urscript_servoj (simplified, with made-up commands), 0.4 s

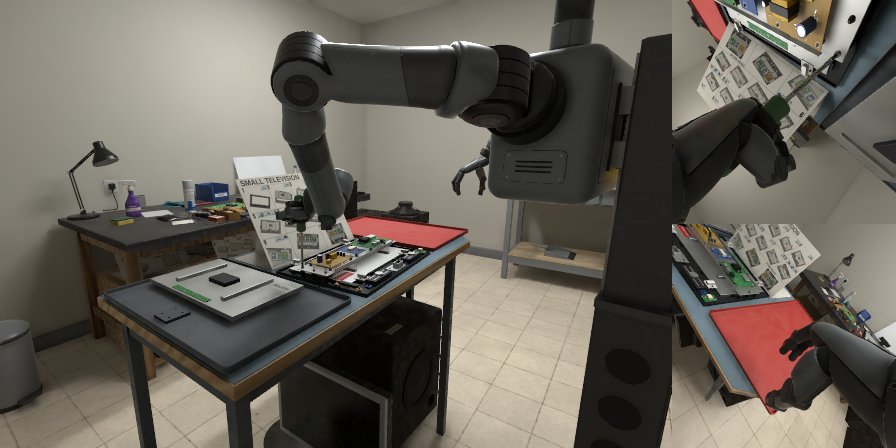R joints -34 104 2 84 -28 44 103, 469 -516 184, 0 0 -100, 84 54 0, 63, tips 16 7 123, 27 86 125, 6 86 125, -16 86 121. L joints 84 68 -120 110 -11 -53 31, 648 242 171, 76 62 -22, -52 77 38, 0, tips 23 -35 94, 25 -42 68, 6 -41 66, -13 -38 60. Torso joints 739. Base. Camera -164 803 370, 70 -68 -22, -70 -72 -1
right: servoj([-0.5920, 1.8211, 0.0324, 1.4597, -0.4812, 0.7717, 1.8024])
right: rq_move(89)
right: set_thumb([0.016, 0.007, 0.123])
right: set_index([0.027, 0.086, 0.125])
right: set_middle([0.006, 0.086, 0.125])
right: set_ring([-0.016, 0.086, 0.121])
left: servoj([1.4623, 1.1807, -2.1025, 1.9226, -0.1898, -0.9337, 0.5369])
left: rq_move(255)
left: set_thumb([0.023, -0.035, 0.094])
left: set_index([0.025, -0.042, 0.068])
left: set_middle([0.006, -0.041, 0.066])
left: set_ring([-0.013, -0.038, 0.060])
set_torso([0.739])
set_base([0.000, 0.000, 0.0000])

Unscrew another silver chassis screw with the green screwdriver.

right: servoj([-0.6061, 1.8189, 0.0578, 1.4568, -0.4934, 0.7805, 1.8145])
right: rq_move(90)
right: set_thumb([0.017, 0.008, 0.123])
right: set_index([0.027, 0.085, 0.125])
right: set_middle([0.006, 0.087, 0.125])
left: servoj([1.4792, 1.0583, -2.0736, 1.9326, 0.1191, -1.2687, 0.5379])
left: set_thumb([0.023, -0.036, 0.094])
left: set_index([0.024, -0.041, 0.066])
left: set_middle([0.006, -0.040, 0.063])
left: set_ring([-0.013, -0.037, 0.059])
set_torso([0.736])
set_base([0.000, 0.000, -0.0003])
